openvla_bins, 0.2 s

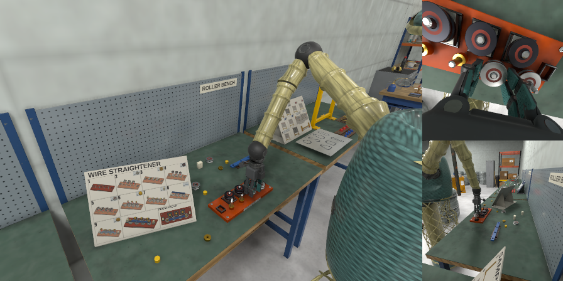R 210 248 1147, -1 88 47, 74 -31 59, 49. Base. Camera 808, 2 -89 -46

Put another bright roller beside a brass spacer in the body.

128 133 131 128 128 128 92 128 128 128
